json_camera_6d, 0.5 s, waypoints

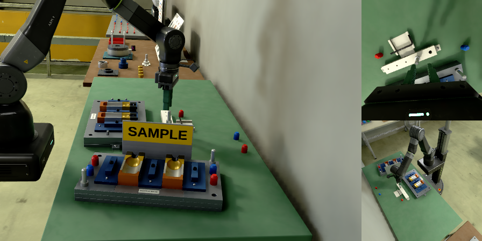R -46 -54 1341, -6 93 37, -19 35 -92, 30. Base. Camera 1412, 6 -93 -37
{"arm": {"position": [-0.046, -0.054, 1.341], "rotation": [0.980, 0.126, -0.155, -0.190, 0.351, -0.917], "gripper": 0.030}, "base": [0.000, 0.000, 0.000]}

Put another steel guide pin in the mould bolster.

{"arm": {"position": [-0.038, -0.053, 1.354], "rotation": [0.988, 0.108, -0.107, -0.140, 0.357, -0.923], "gripper": 0.030}, "base": [0.000, 0.000, 0.000]}
